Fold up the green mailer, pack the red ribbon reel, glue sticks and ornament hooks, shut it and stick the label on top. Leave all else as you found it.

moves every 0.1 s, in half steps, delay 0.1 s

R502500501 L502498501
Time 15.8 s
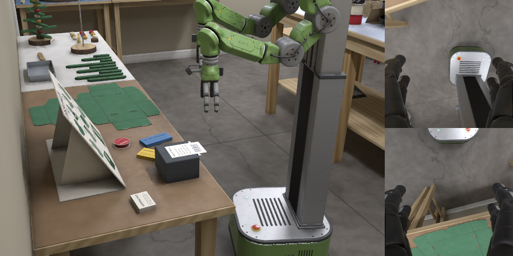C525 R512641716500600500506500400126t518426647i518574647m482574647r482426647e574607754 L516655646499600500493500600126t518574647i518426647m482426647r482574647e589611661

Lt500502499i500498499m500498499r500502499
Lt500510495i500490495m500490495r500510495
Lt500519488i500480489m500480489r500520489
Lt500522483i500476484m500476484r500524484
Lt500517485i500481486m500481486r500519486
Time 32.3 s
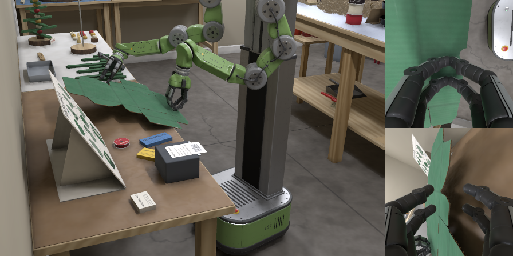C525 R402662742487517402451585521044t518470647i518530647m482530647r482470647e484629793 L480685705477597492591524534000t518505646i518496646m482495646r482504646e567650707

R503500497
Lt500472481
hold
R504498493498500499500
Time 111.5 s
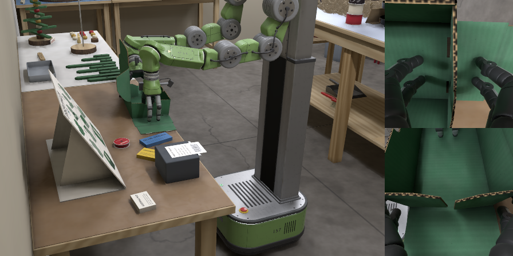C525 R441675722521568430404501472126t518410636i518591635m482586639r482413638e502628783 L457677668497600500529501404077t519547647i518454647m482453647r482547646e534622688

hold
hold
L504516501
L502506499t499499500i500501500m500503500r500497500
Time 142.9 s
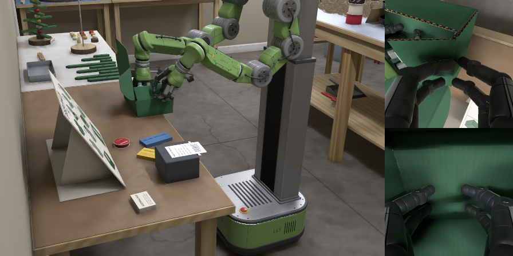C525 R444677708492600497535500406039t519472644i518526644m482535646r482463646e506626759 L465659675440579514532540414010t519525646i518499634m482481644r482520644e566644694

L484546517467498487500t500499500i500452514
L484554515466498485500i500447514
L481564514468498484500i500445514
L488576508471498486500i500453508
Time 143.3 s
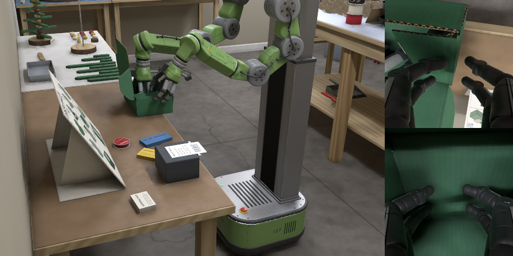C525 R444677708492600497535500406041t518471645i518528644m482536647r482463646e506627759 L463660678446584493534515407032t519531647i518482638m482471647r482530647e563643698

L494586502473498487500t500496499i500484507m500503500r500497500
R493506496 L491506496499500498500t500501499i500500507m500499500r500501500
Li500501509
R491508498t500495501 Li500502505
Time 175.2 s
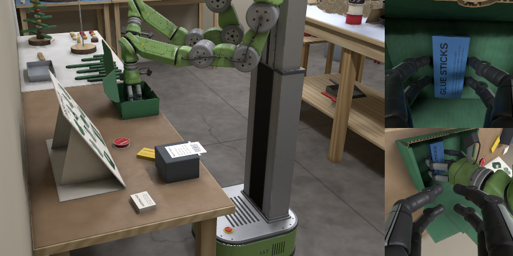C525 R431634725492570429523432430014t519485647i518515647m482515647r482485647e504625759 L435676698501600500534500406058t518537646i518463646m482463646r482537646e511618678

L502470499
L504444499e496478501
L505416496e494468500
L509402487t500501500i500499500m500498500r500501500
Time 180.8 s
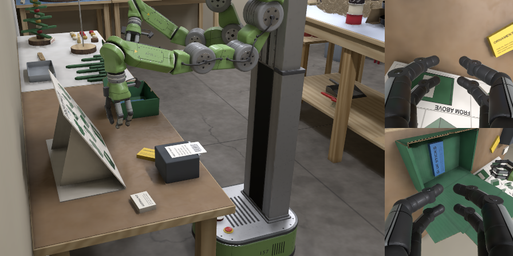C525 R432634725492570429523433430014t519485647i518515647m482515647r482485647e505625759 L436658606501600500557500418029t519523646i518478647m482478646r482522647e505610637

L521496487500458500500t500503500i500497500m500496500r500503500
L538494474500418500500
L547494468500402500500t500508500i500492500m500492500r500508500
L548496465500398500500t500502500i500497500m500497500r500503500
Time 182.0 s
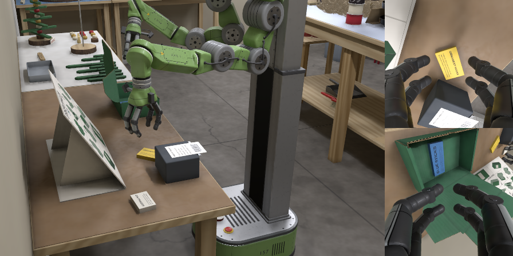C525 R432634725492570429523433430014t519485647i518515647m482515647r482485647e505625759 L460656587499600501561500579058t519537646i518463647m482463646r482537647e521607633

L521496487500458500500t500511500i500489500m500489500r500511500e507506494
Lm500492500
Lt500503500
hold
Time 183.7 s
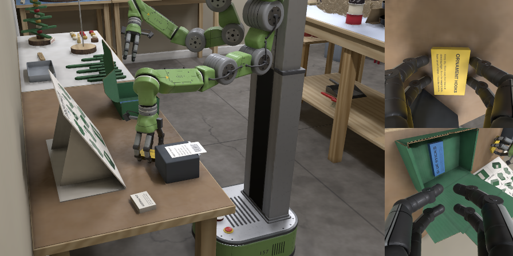C525 R432634725492570429523433430014t519485647i518515647m482515647r482485647e505625759 L463678584499600500538500593059t519538647i518463647m482464647r482537647e524619632

Lt500492499i500510498m500510498r500490498
Lt500481495i500526492m500527492r500472492
Lt500470489i500542482m500543481r500456481
Lt500468489i500544481m500545480r500455480
Lt500470489i500543481m500544480
hold
L500496500
L500486500
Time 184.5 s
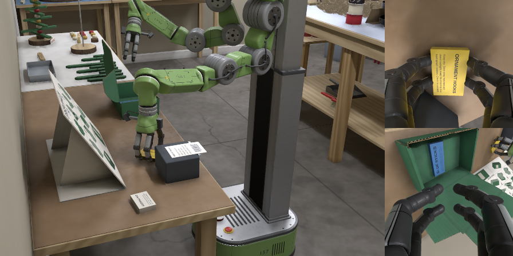C525 R432634725492570429523433430014t519485647i518515647m482515647r482485647e505625759 L464678584500600500538500593047t519532646i518469646m482469646r482532646e524619632

L501474502
L501454502
L502434501
L501426502
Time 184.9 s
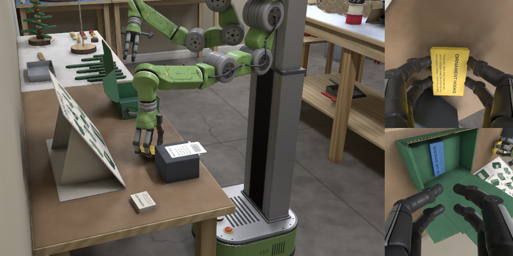C525 R432634725492570429523433430014t519485647i518515647m482515647r482485647e505625759 L463672584499600500538500593047t519532646i518469646m482469646r482532646e524616632

L501432504
L501458502
L500484500
hold
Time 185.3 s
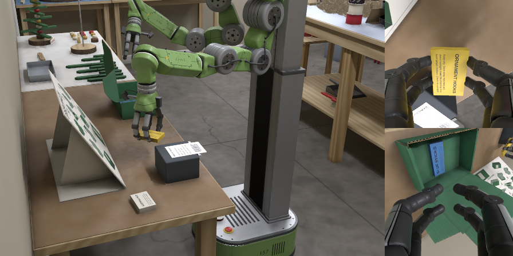C525 R432634725492570429523433430014t519485647i518515647m482515647r482485647e505625759 L463659584499600500538500593047t519532646i518469646m482469646r482532646e523609632

hold
hold
hold
L495468526500506500500
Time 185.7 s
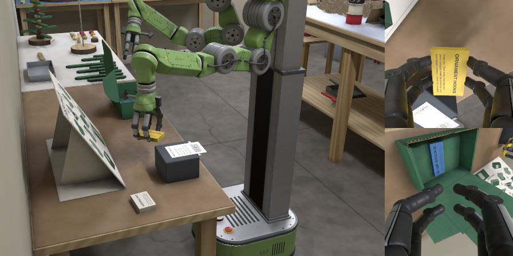C525 R432634725492570429523433430014t519485647i518515647m482515647r482485647e505625759 L463659584499600500538500593047t519532646i518469646m482469646r482532646e523609632

L489438553500512500500e496476522
L484434573500516500500e494482531
Re498502501 L481446585500520500500e494484535
L480466594501524498500e495496539
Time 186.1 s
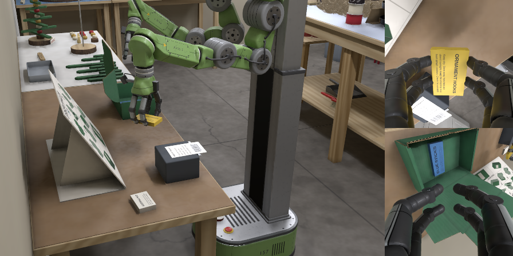C525 R432634725492570430523433430014t519485647i518515647m482515647r482485647e505625759 L460648596499600500546501589047t519532646i518469646m482469646r482532646e523606636

L479484600501526498500e495504541
L479494604502526499500e500504542
L479498606502526499500e500506542
L482500608502526499500e497508540
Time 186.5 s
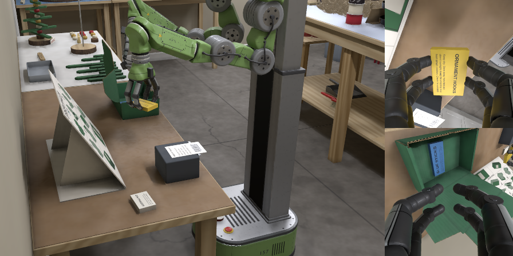C525 R431634725492570429523433430014t519485647i518515647m482515647r482485647e505625759 L455644617500600499562501578047t519532646i518469646m482469646r482532646e523606646

L480498610502526499500e497504538
L480496610502526499500e492498538
L479498606502524499500e490498536
L478500602502524499500e485498534
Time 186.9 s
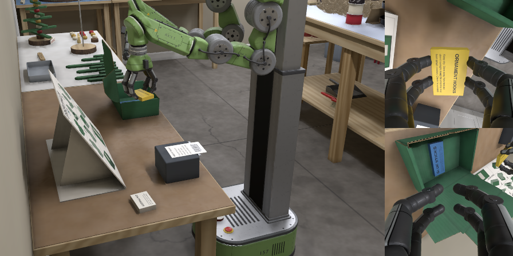C525 R432634725492570429523433430014t519485647i518515647m482515647r482485647e504625759 L451644641500600500577500564047t519532646i518469646m482469646r482532646e523607655

L477502599502526499500e483498534
Re498498501 L478504596502524499500e479504533
L480506594502522501500e480502533
Re500498500 L482516587502522501500e482508532
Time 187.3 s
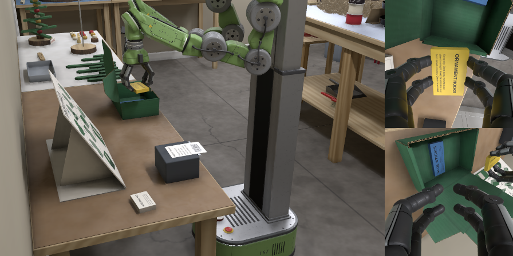C525 R431634725492570430523433430014t519485647i518515647m482515647r482485647e505625759 L445645663501600500587500549047t519532646i518469646m482469646r482532646e519607663

L484528580501520502500
L488546564501516502500e488522524
L490558545502512501500
L496566522502508501500
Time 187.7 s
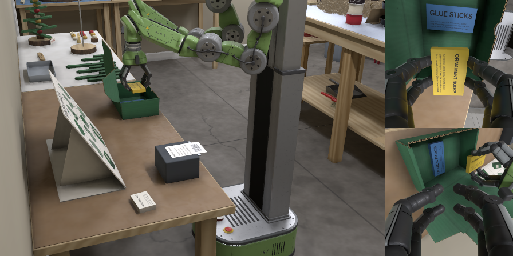C525 R431634725492570429523432430014t519485647i518515647m482515647r482485647e505625759 L442653680501600500593499537047t519532646i518469646m482469646r482532646e516609670

L500566506
L502564499
L503556495
L505550496
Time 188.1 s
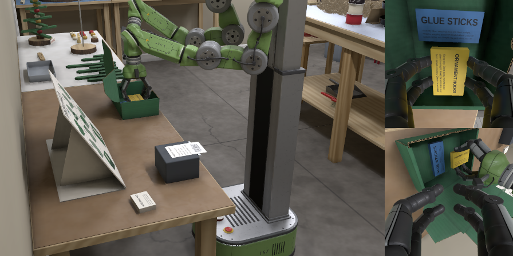C525 R431634725492570429523433430014t519485647i518515647m482515647r482485647e505625759 L441668682501600501594499534047t519532646i518469646m482469646r482532646e516617671

L504542499t500477493i500533488m500534488r500465488
L502530499t500492499i500512498m500512498r500487498
L502518499t500501500i500500501m500500501r500501500
Lt500501500i500499500m500499500
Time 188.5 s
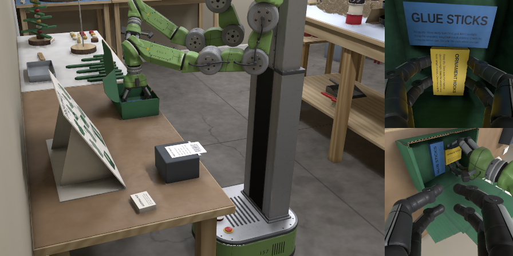C525 R431634725492570429523432430014t519485647i518515647m482515647r482485647e505625759 L441676682500600501594500534049t519533646i518468646m482468646r482533646e517622670

L502500499t500501500i500499500m500499500r500501500
Lt500501500i500499499m500499499r500501500
Lt500505500i500495500m500495500r500505500
Lt500507500i500493500m500493500r500506500
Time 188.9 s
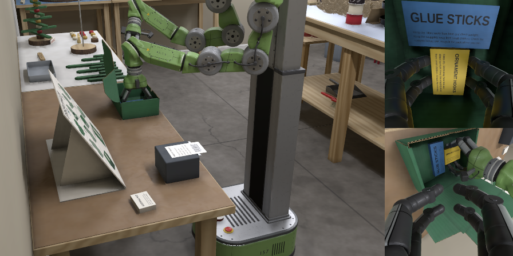C525 R431634725492570429523432430014t519485647i518515647m482515647r482485647e505625759 L441677682500600501594500534054t519536646i518465646m482465646r482535646e517623670

Lt500504500i500495500m500495500
Lr500502500
hold
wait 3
L504490499
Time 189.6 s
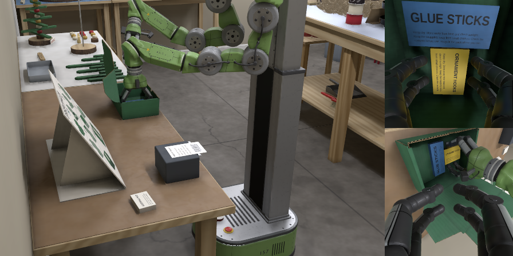C525 R431634725492570429523432430014t519485647i518515647m482515647r482485647e505625759 L441677682500600501594500534065t519541646i518460646m482460646r482540646e517623670

L504468499
L502446501
L502430501
L502420499
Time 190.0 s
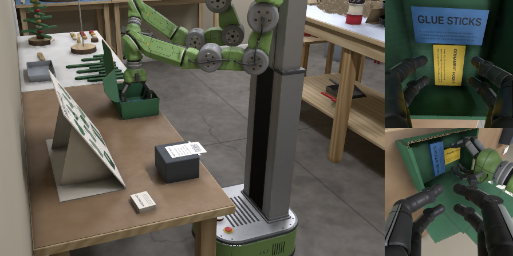C525 R431634725492570429523432430014t519485647i518515647m482515647r482485647e505625759 L441668682500600501594500534065t519541646i518460646m482460646r482540646e517620671

L502418499
L499424498e488454501
L501454498e490474501
Le494490500
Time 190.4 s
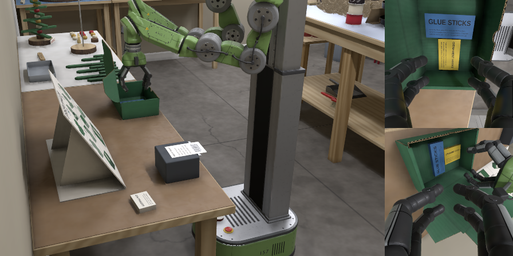C525 R431634725492570429523432430014t519485647i518515647m482515647r482485647e505625759 L441652682499600501594500534065t519541646i518460646m482460646r482540646e516610671

hold
L502498499
R502498508499506496500t500498500i500503500m500502500r500497500 L506498492500498500500t500503500i500497500m500497500r500503500
R491496548494536479500t500493500i500507500m500507500r500493500e498508513 L524496445502486501500e501498498
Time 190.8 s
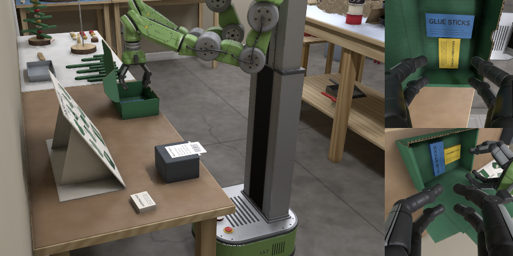C525 R431634725491570429523432430014t519485647i518515647m482515647r482485647e505625759 L441651682500600501594500535065t519541646i518460646m482460646r482540646e515609671

R479496592490568457500t500498500i500502500m500502500r500498500e499506525 L542492396507472502500e543510454
R474494612487584448500t500495500i500506500m500506500r500494500e496502530 L551490375510464505500t500504500i500495500m500496500r500505500e549522446
R478492611487586448500t500498500i500503500m500502500r500498500e496496530 L549492377507464504500t500502500i500497500m500498500r500503500e540524453
R483496591490572457500t500492500i500508500m500508500r500492500e497496524 L542494400504470501500t500504500i500495500m500495500r500505500
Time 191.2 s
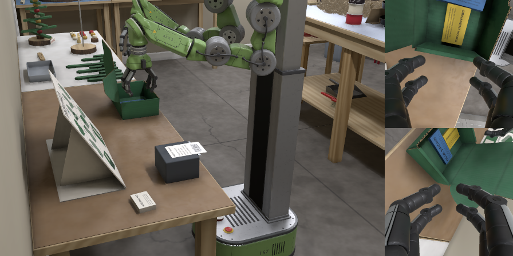C525 R426633745478569431466428439025t519479647i518520647m482520647r482479647e505625764 L449650660497600506585500553074t519545646i518455646m482456646r482545646e523611663

R487496569492554467500t500498500i500502500m500502500r500498500 L532494426504478501500t500502500i500498500m500498500r500502500
R490498559492546471500t500494500i500506500m500506500r500494500e494496516 L529496435504482501500t500504500i500496500m500496500r500504500
R492500559493546475500t500498500i500502500m500502500r500498500 L527494436502482501500t500502500i500498500m500498500r500502500
R498504557491546476500t500493500i500507500m500507500r500493500 L529492435502482501500t500504500i500496500m500496500r500504500
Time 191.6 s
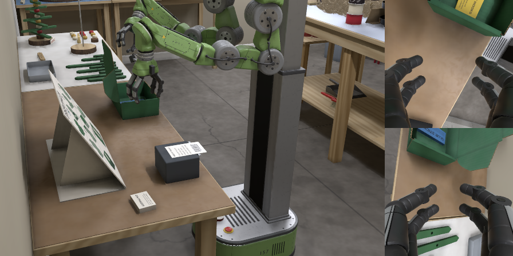C525 R423633761468571437428439467036t519473647i518526647m482526647r482474647e504624769 L455649643494599509574498567081t519548646i518452646m482452646r482548646e529613656

R506510555489546476500t500499500i500502500m500502500r500498500e507510510 L529492435504482501500t500501500i500499500m500498500r500502500
R508512556489546476500t500494500i500507500m500507500r500493500e507512510 L527490436504482501500t500503500i500496500m500496500r500504500
R509512558487546479500t500499500i500502500m500502500r500498500e509504510 L525490436502482501500t500501500i500499500m500498500r500501500
R513516557486546479500t500493500i500507500m500507500r500493500e514506506 L525494436502482501500t500504500i500496500m500496500r500504500
